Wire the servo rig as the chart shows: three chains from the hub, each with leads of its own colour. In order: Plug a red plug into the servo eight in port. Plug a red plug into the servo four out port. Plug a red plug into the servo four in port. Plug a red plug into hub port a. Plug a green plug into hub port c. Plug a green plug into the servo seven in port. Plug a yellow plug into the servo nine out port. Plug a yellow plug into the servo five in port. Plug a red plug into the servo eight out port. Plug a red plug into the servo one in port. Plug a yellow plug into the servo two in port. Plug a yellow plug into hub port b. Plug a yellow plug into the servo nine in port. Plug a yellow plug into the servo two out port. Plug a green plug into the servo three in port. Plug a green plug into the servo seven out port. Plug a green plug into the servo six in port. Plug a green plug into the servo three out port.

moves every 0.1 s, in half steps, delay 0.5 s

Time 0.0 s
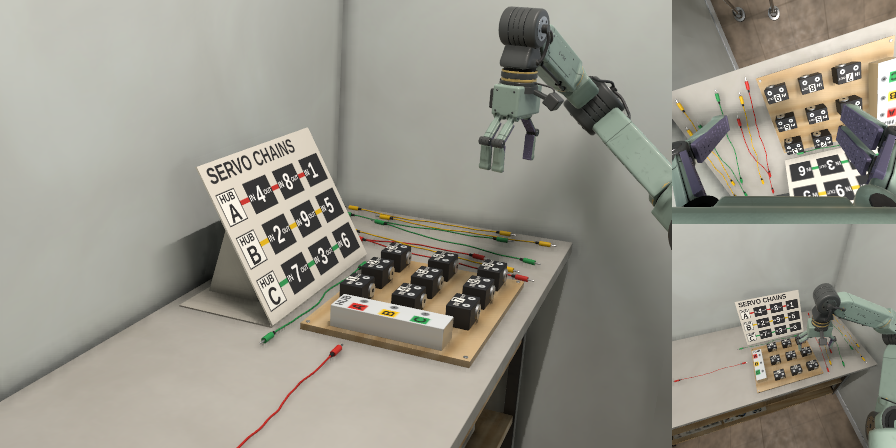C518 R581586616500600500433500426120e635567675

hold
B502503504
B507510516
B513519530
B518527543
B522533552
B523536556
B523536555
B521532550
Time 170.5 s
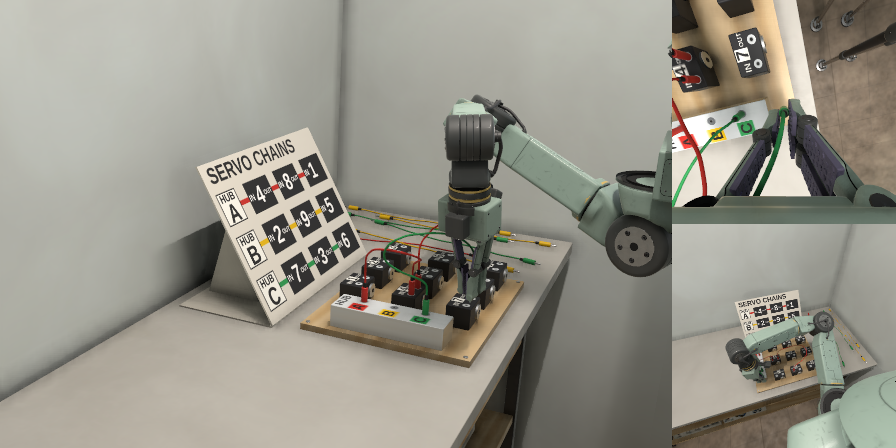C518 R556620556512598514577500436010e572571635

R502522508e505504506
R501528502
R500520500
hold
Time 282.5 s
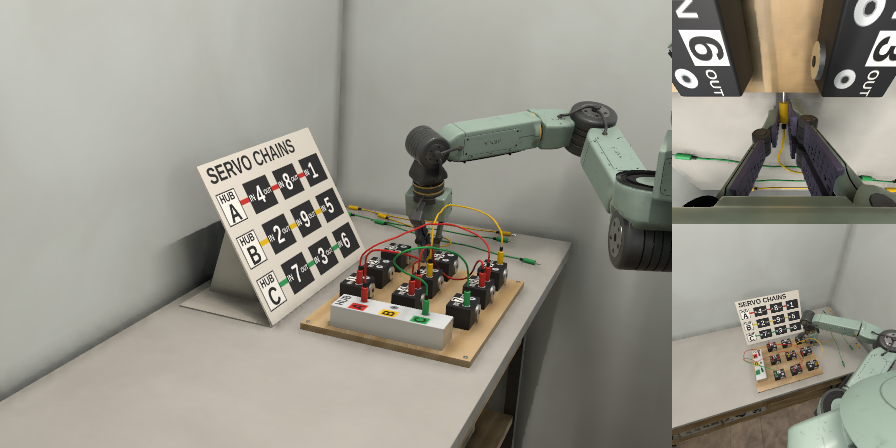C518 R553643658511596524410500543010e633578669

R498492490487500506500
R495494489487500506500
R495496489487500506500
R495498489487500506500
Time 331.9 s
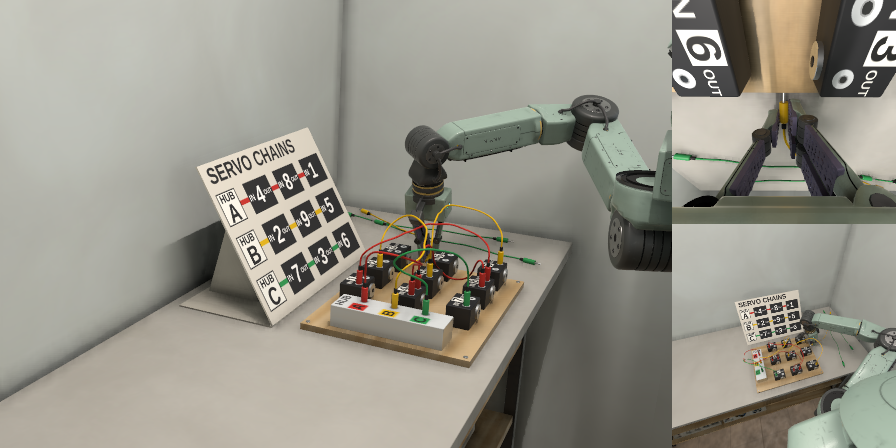C518 R553643658511596524409500542010e633575667

R493494490485500507500
R494494487487500506500
R494496487487500506500
R494498487487500506500
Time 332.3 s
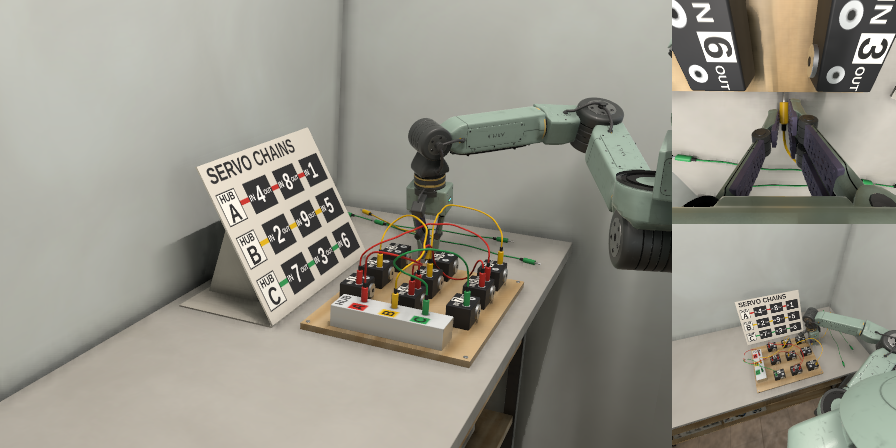C518 R553641657508598517409500542011e635576668

R495502489489500505500
R497504493493500503500
hold
hold
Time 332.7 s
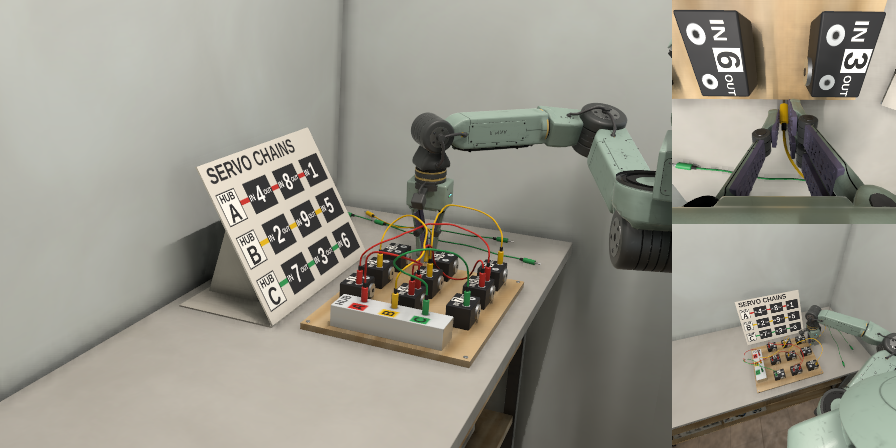C518 R551639655504600507409500542010e637579669

hold
R501502502
R502494504498500501495
R502478504
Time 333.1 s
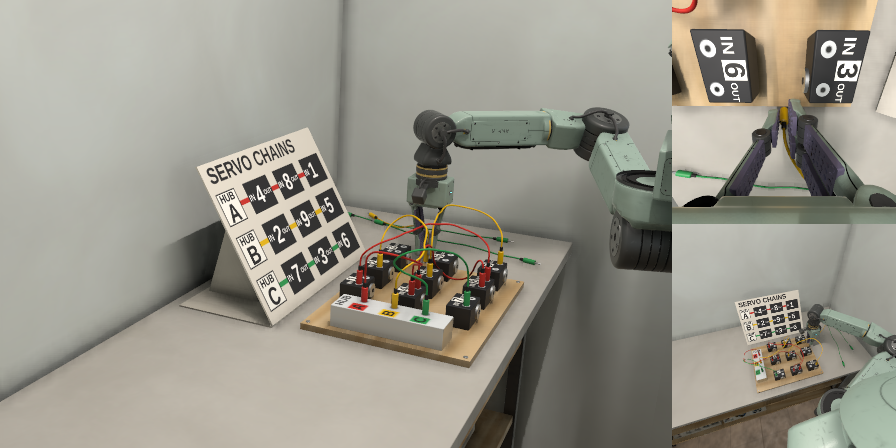C518 R550639653500600501409500542010e639581670

R502464504
R502458504
R502456504
R506454508
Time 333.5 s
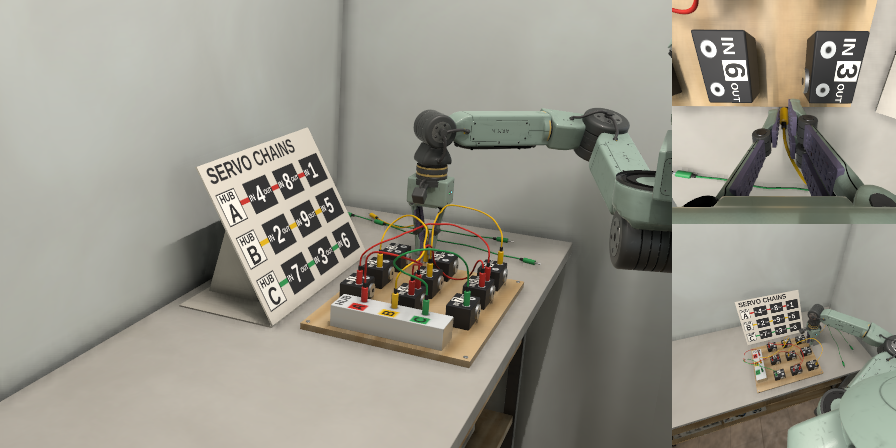C518 R550638653500600500409500542010e639581670

R508452514
R510452517
R512450517
R516444515500498500500
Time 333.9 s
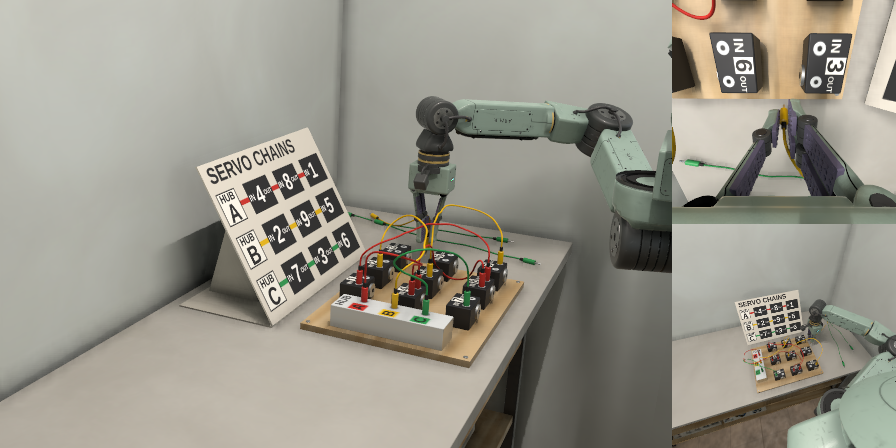C518 R551631654500600500409500542010e640579669

R519438509
R529436502
R540438495
R551454492e536494492
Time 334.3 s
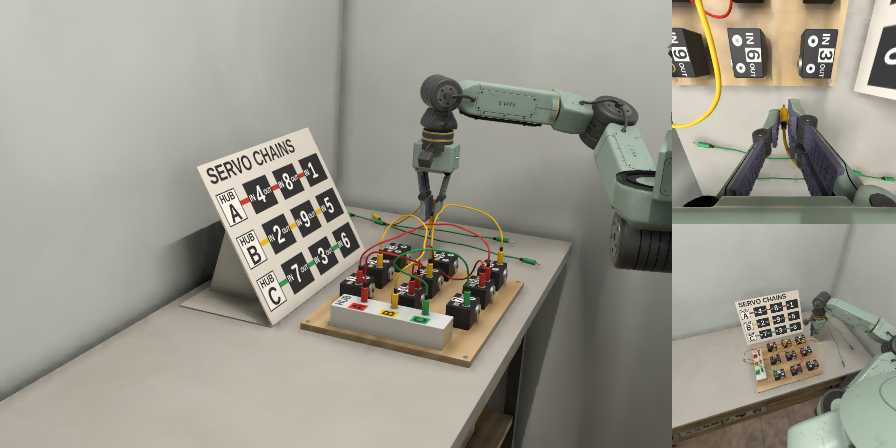C518 R553620657499600500409500542010e641575667

R559474490
R567494489e554518497
R576504487
R583512484
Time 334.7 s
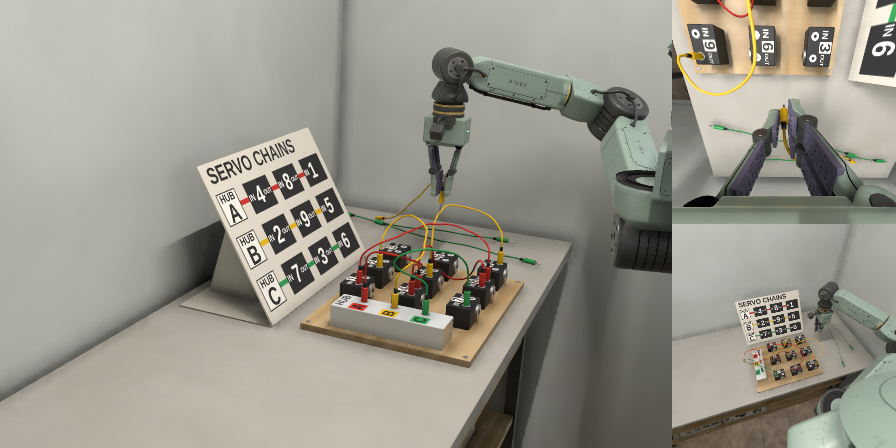C518 R558606658499600500409499541010e645570665

R585518479
R585520470505500496500
R579522461511500491500e570488461
R571528448518500487500
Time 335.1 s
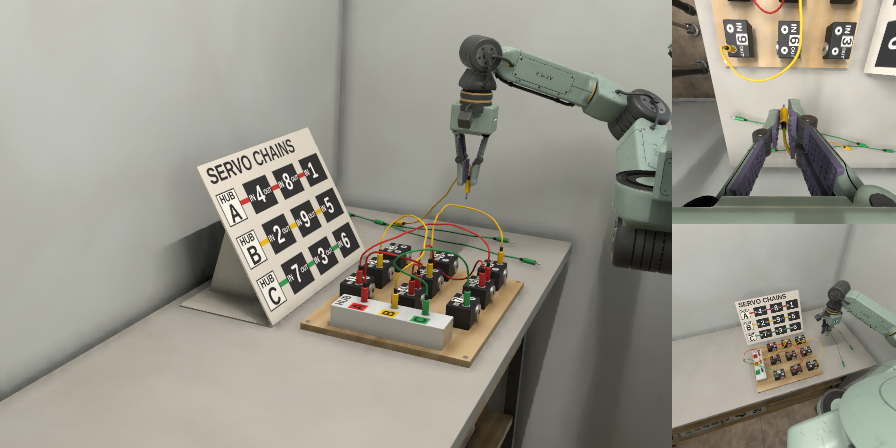C518 R572602655499600500409499541010e655571663

R559532436523500487500
R536532435523502487500e498484492
R514528439519502489500e460492518
R490526441512500492500e439494530
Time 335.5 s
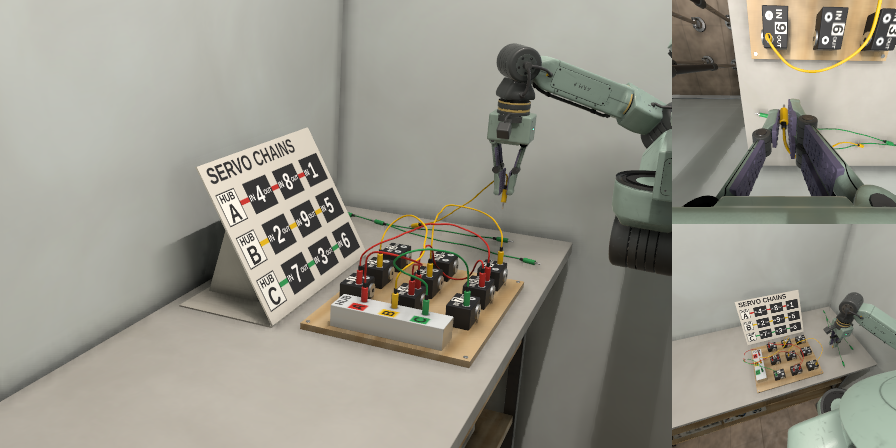C518 R592606649501600505409499541010e676575657

R477524440e427498533
R471520436e422496531
R471516436e417496529
R475516445e428494520
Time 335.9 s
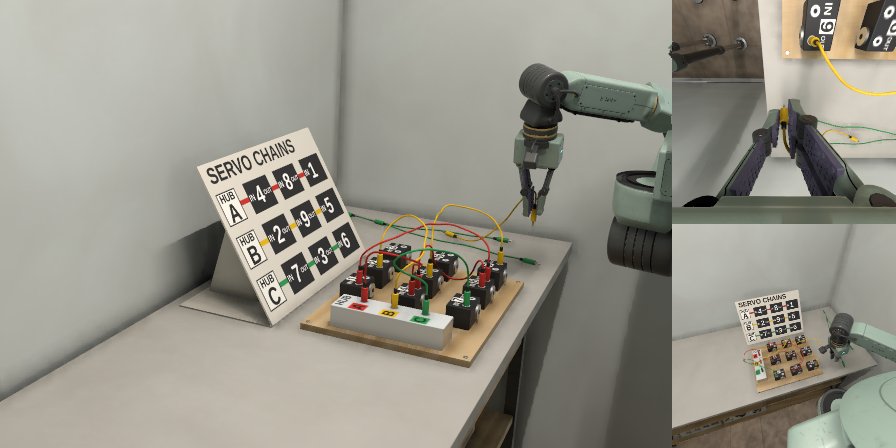C518 R600612637509598520409500542010e679571653

R478518457e437496516
R471520471
R462520484
R457518498
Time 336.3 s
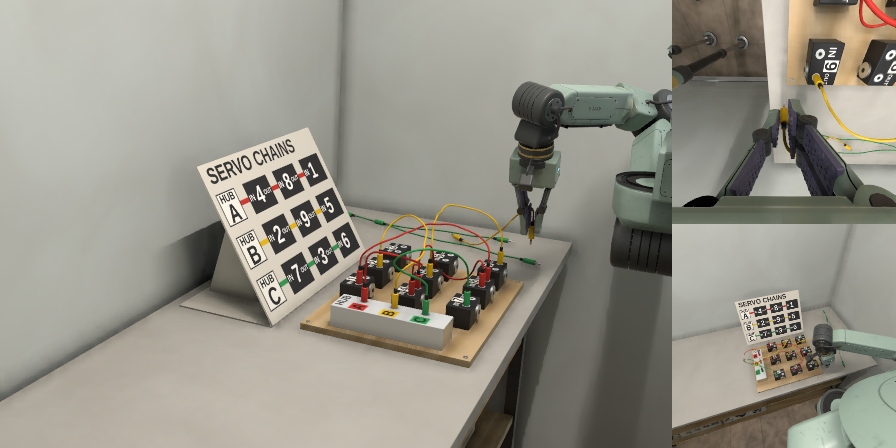C518 R596616624511596524409501542010e664570660

R454516506
R458514510
R466514511
R481508507
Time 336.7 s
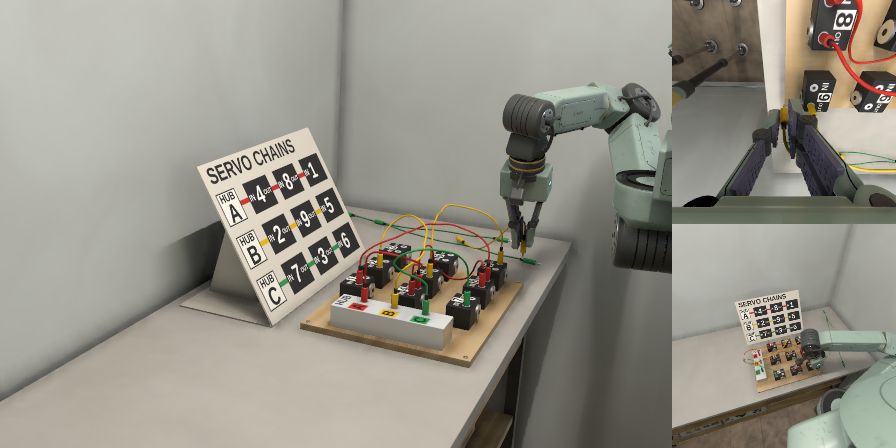C518 R590620615512597523409501542010e649568663

R495502503
hold
hold
R500502500
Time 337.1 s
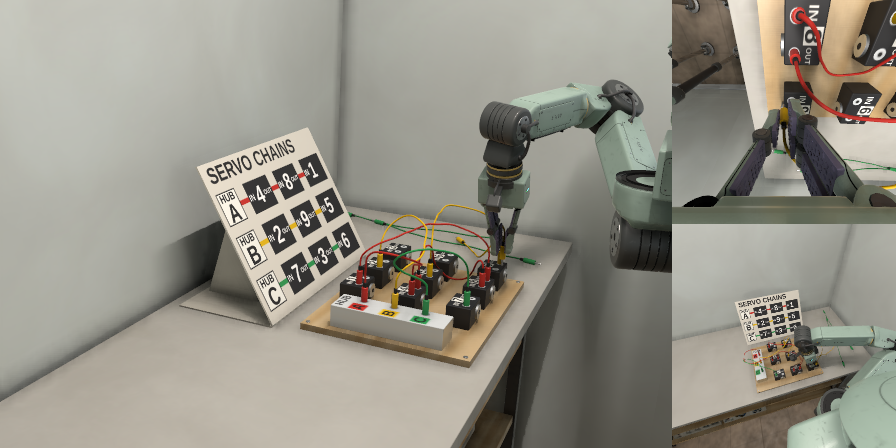C518 R580624617512597523409501542010e639567664

R500504500
R501506502
R501506502
R500506500
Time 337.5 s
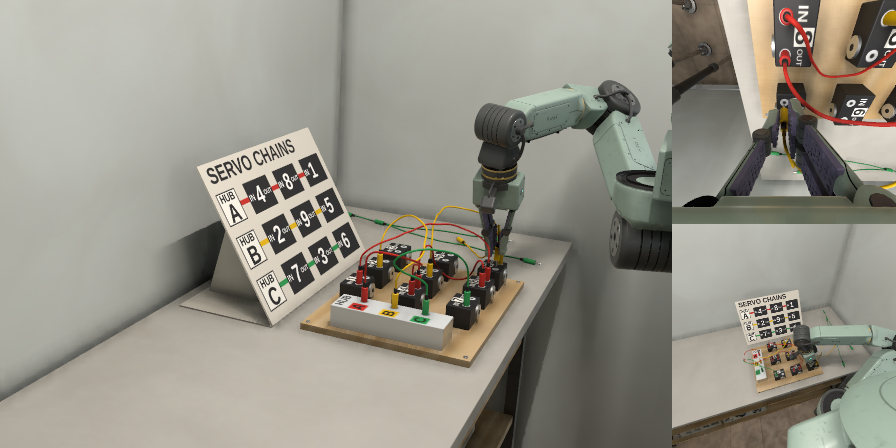C518 R579625617511597523409501542010e639567664

R500508500
R500510500
R501512502
R501508502
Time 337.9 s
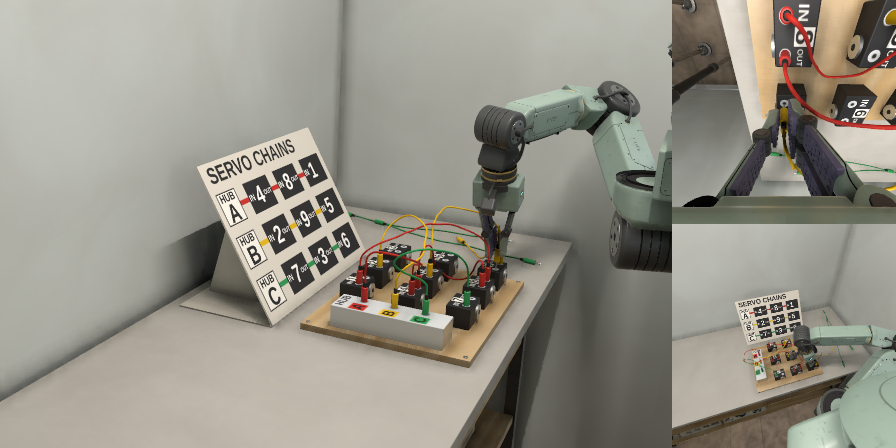C518 R579626617511597523409501542010e639567664

R501504502
hold
hold
R501508502
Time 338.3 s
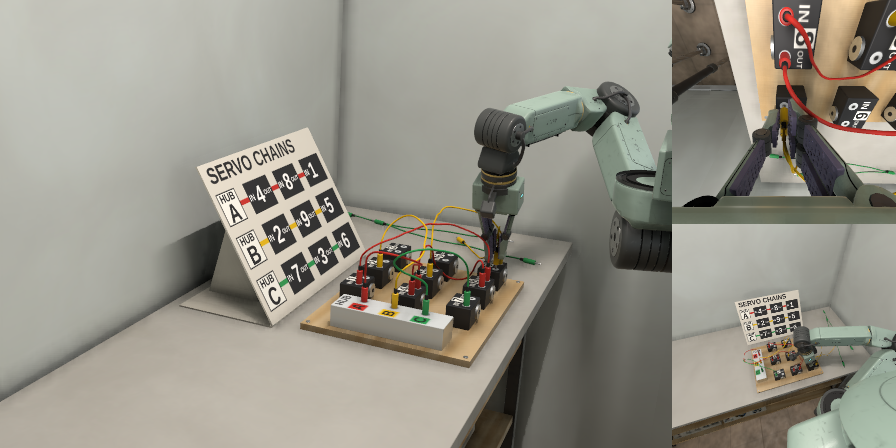C518 R579627617511597523409500542010e639568664

R502512504
R502514504
R501516502
R501518502
R500518500
hold
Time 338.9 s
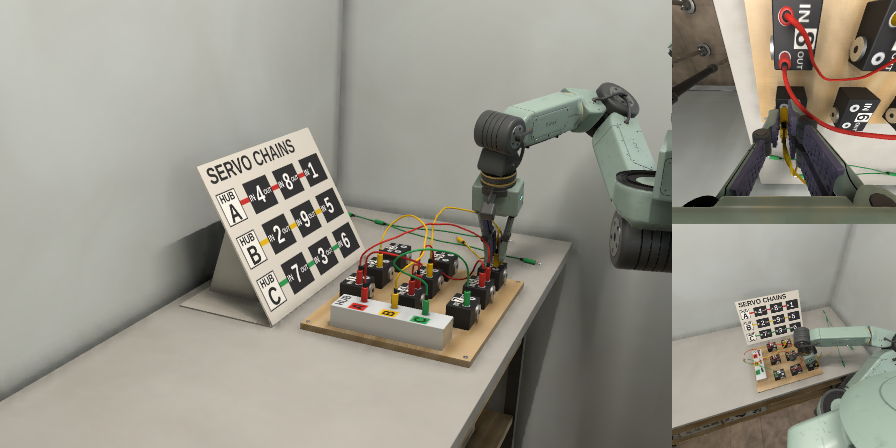C518 R579628617511597523409501542010e639568664

R501518502
hold
hold
R501508502
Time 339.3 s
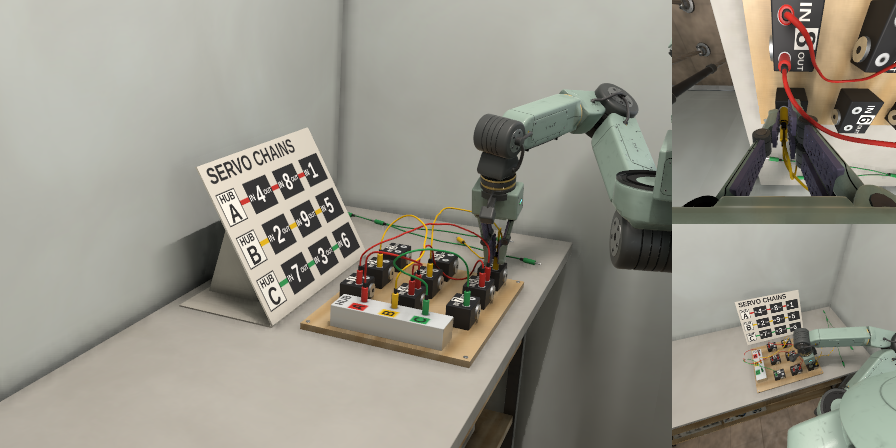C518 R579629617511597523409500542010e638569665

R501500502
R501498502
hold
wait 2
R500500500500500500515
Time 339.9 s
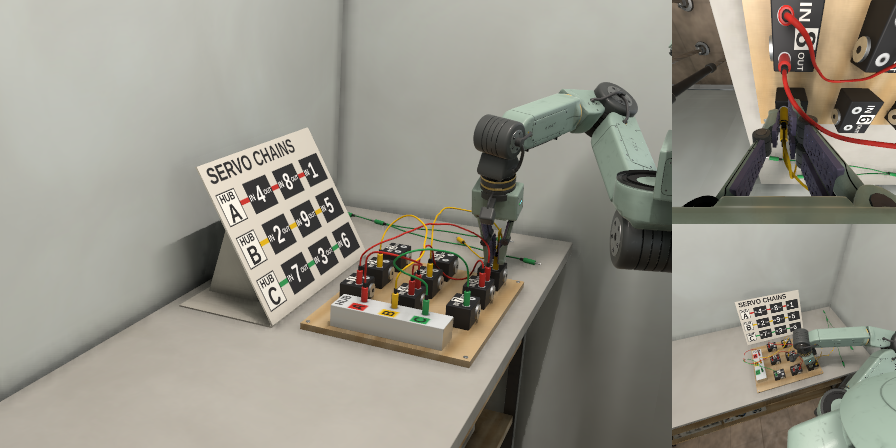C518 R579629617511596524409500542010e638568664

R500500500500500500506
hold
hold
R500500500500500500506
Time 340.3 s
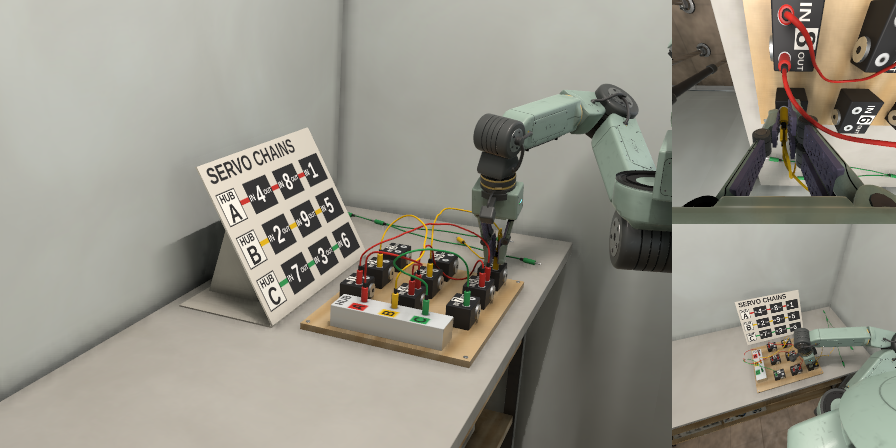C518 R579629617511597523409501542010e639569665

R504498498
R505496497
R504496498
hold
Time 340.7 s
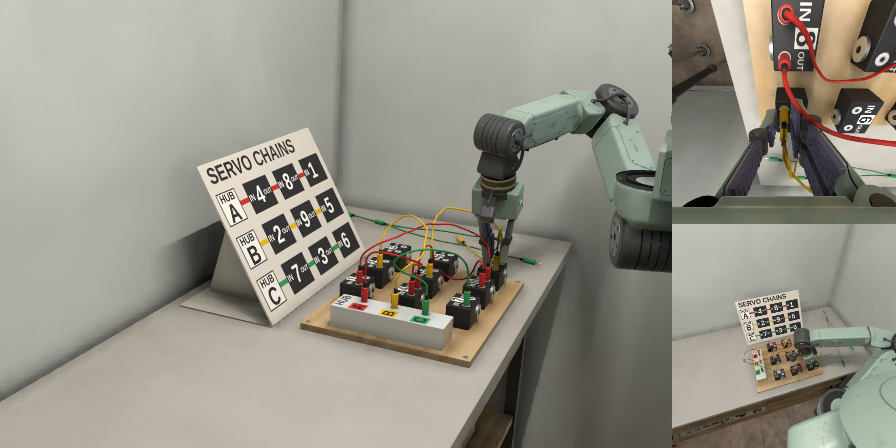C518 R579629618511597523409501542016e639569665

hold
hold
R500484500
R500466500
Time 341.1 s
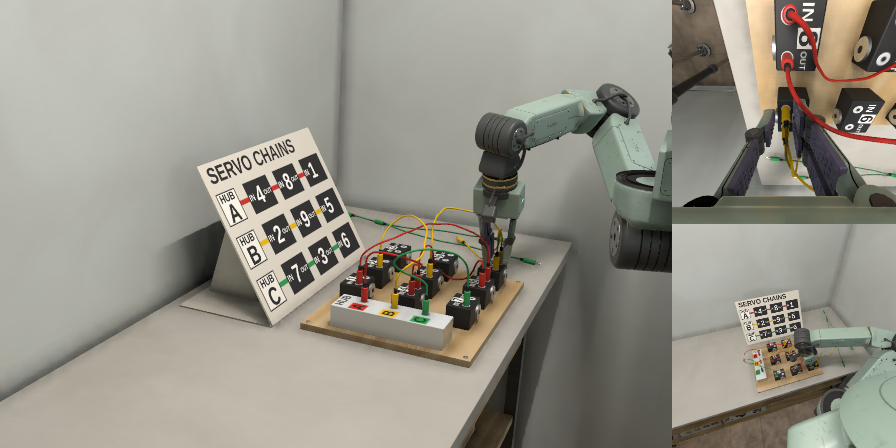C518 R580628617511597523409500542022e639569665

R500460500
R500462500
R500460500498502501500
R501456502496504502500
R502450508493508503500
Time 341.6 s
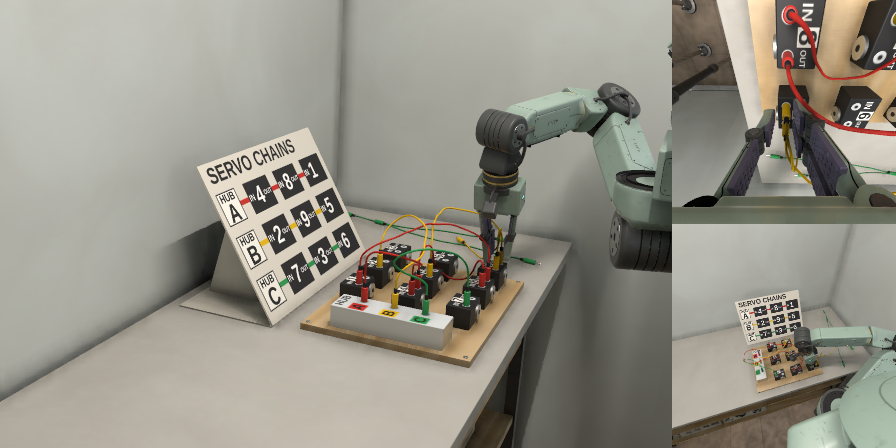C518 R580626617511597523409501542022e640568664

R502448510489512505500
R502456514488514508500
R501470517490516507500
R502480519494520505500e517514503
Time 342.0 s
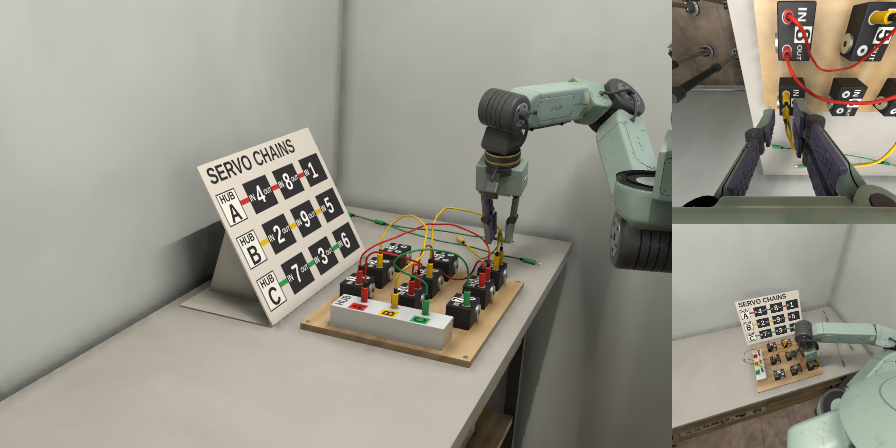C518 R580616617510597521410500543022e642566663

R503488521497524503500
R501492526497528503500
R501492530497528503500
R503492536497528503500
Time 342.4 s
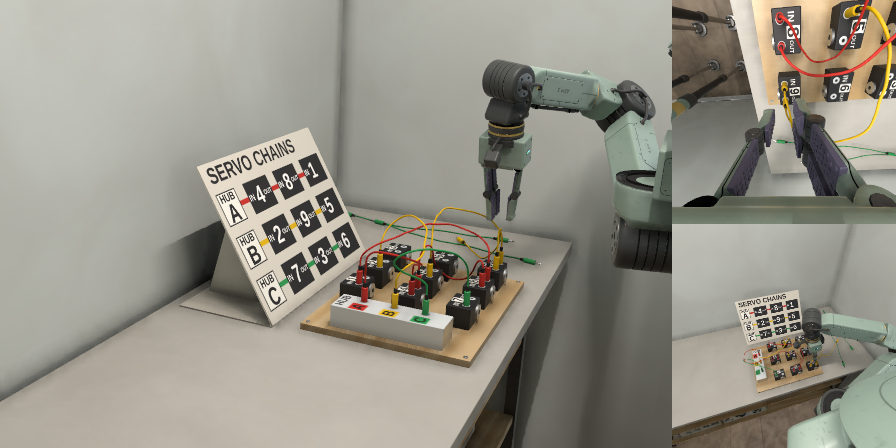C518 R580606620507599512415500552022e648567663

R503492540497530503500
R500492544497532503500e519514502
R499492545498534505500
R498496547498534505500
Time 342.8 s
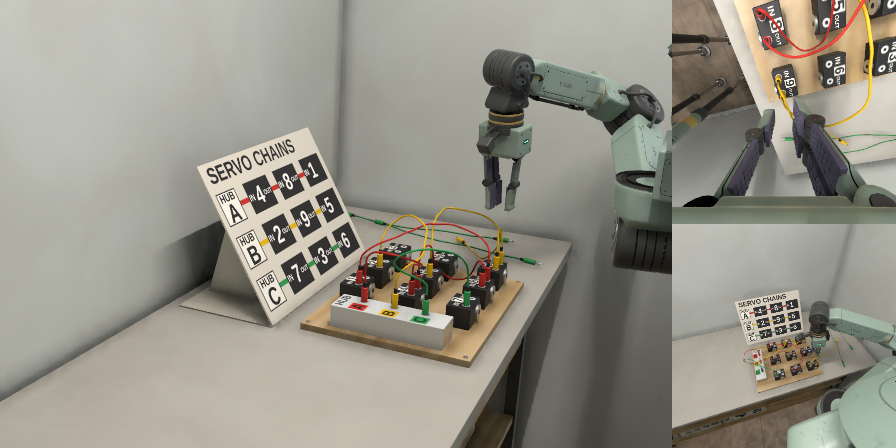C518 R581604625506599509425499566022e651568663

R498496549498534505500
R499496551497534503500
R497498552497536503500
R497498550498536505500
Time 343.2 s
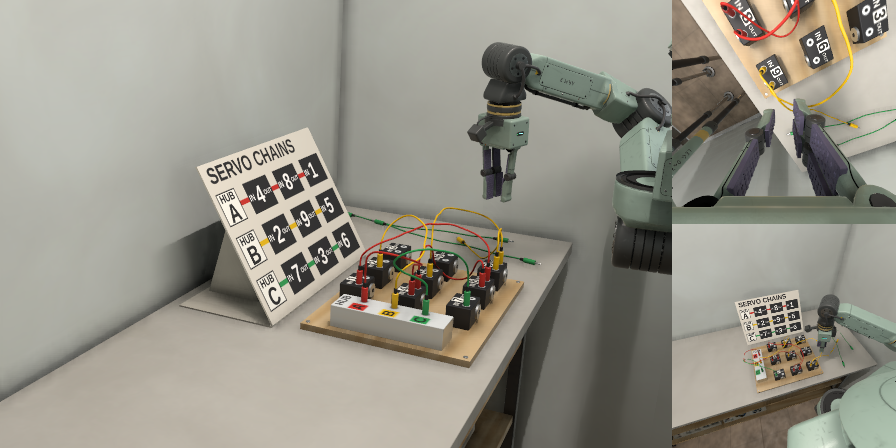C518 R581602634505600504442499582022e657570663

R497500550500538504500
R498502547501538502500e506504499
R496504548501538502500e500510504
R497506550500538500500
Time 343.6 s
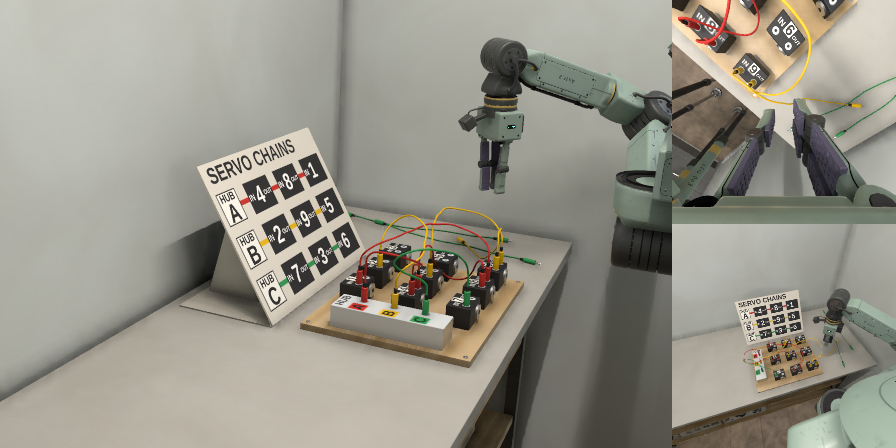C518 R580601646502600501469500595022e663571661

R497506550500538500500
R496510548502540499500
R494514549503538501500e495508504
R493516547501536502500
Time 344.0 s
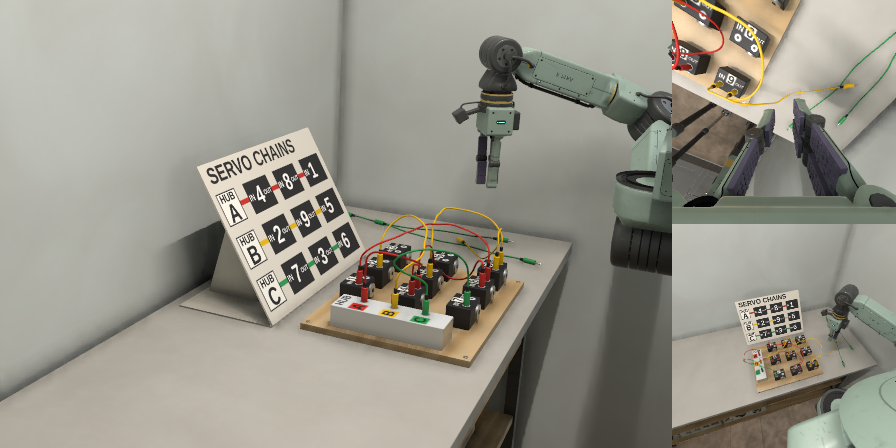C518 R580601655500600500494500600022e664571661

R495518546500536500500
R496518544502536499500
R497518541503536501500
R496516539501534502500
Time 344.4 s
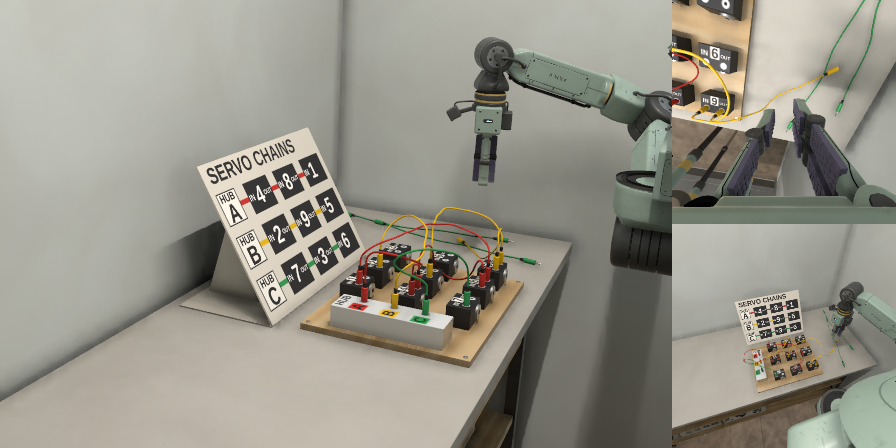C518 R579603666501600500523500597022e664571661

R498516538500534500500
R496518535502532499500
R494520531502530499500
R494520531500530500500
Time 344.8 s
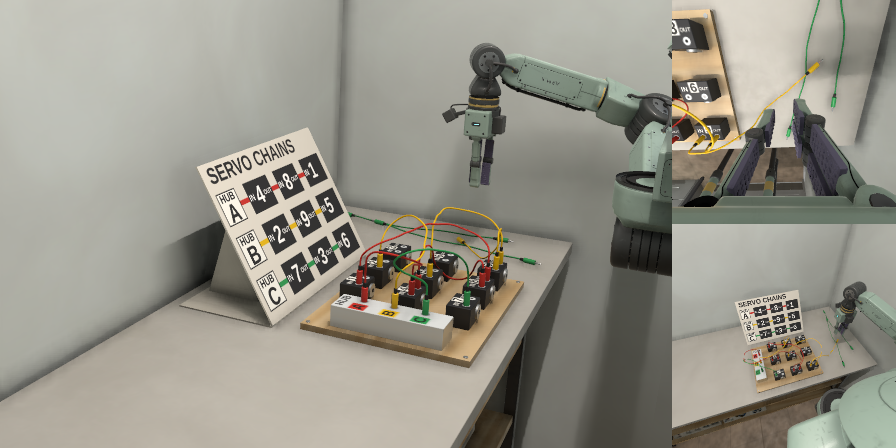C518 R578608677500600500552500585022e663572661

R494522531501530502500
R494524529501528502500
R495526528502526499500
R495528528502524499500
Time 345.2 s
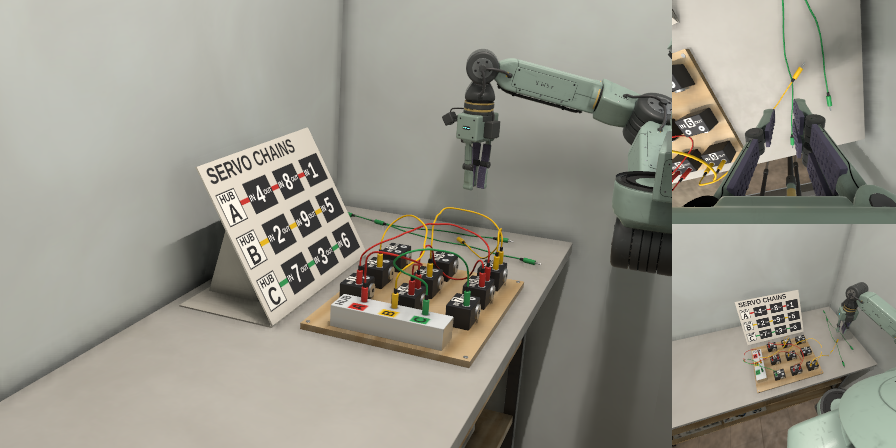C518 R577611684500600500569500572022e662572662

R495532527500524500500
R497532521500524500500
R497528517501522502500
R499528512501520502500
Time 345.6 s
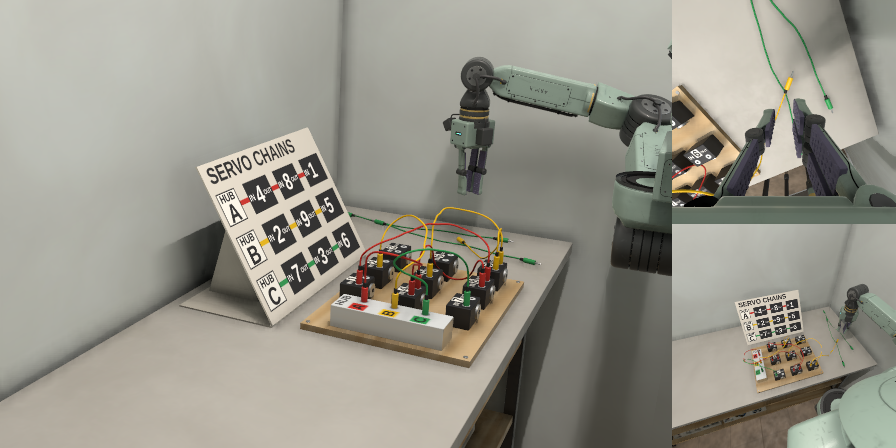C518 R576616691500600499583500555022e660573663

R499530507500520500500
R499518503500512500500
hold
hold
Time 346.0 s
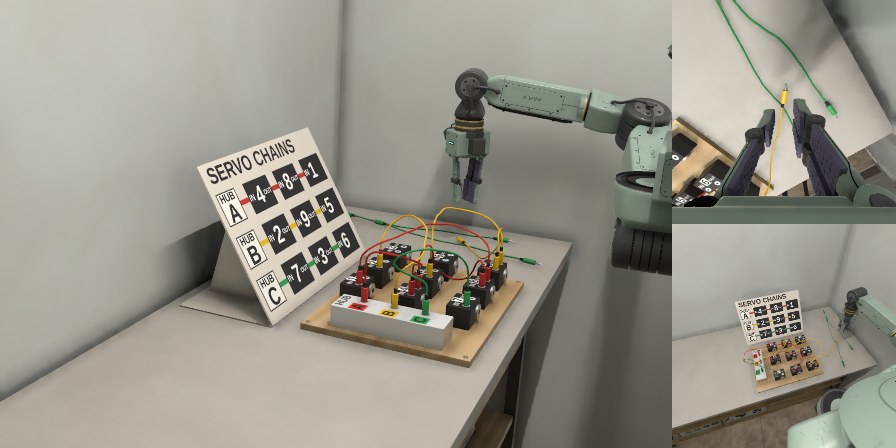C518 R575623696500600500592500539022e658575664

R498514501502502499500
R498530501502504499500
R500540500
R502540499
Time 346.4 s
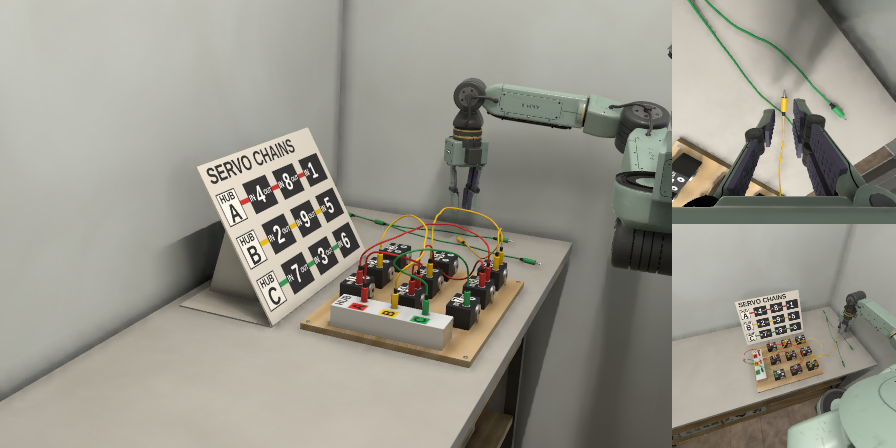C518 R575628698500600500596500528022e658577665

R499524498
R500508500
hold
hold
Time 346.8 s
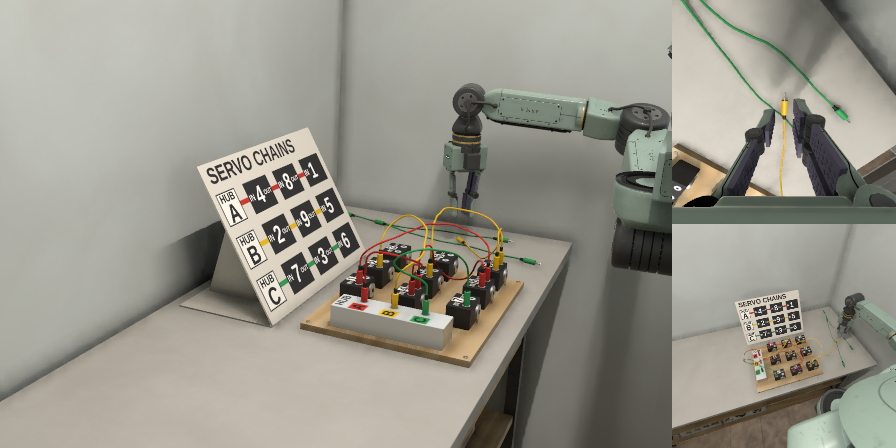C518 R575633698500600500596499527022e659578665

R500512500498508501500
R501524502498514501500
R501532502498510501500
R499530503
R499526503
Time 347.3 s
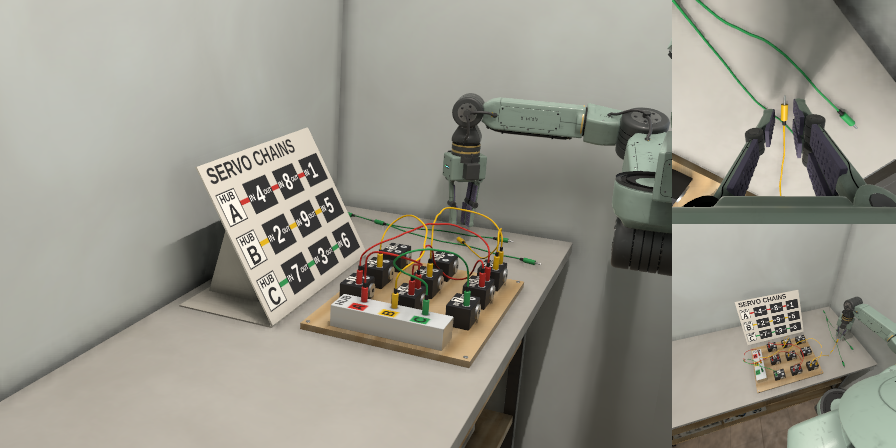C518 R575636698500600500596500527022e659580666

R498520501
R498512501
R500508500
R502504495
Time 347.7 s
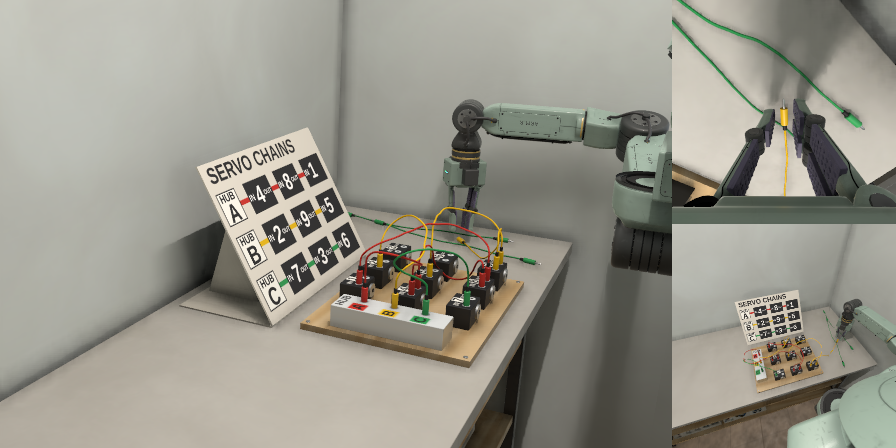C518 R575641698500600499598500520022e659582666

R504502489
R505498487e511504499
R504498485
R504500485
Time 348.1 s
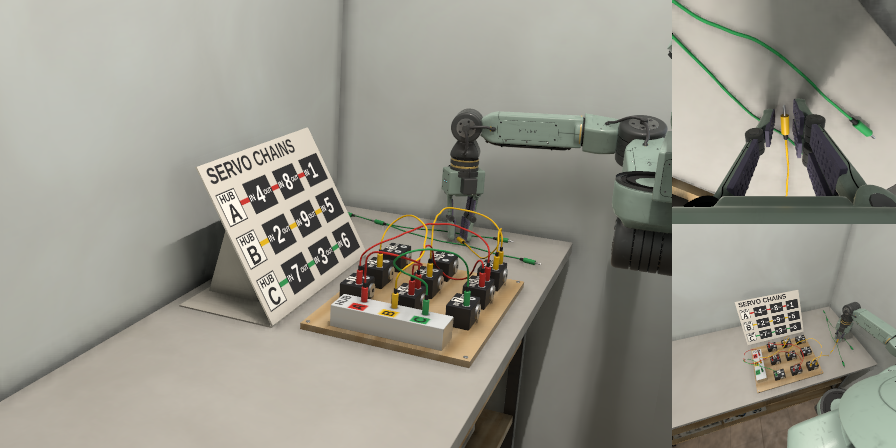C518 R574645698500600499598500520022e659584667

R503502488
hold
hold
hold
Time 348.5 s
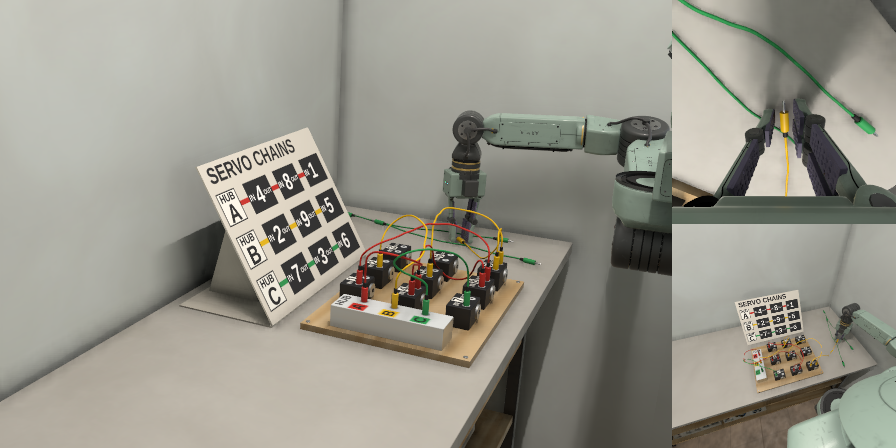C518 R575646696500600499598501520022e661584667

hold
hold
R500502496500500500494
R503504492
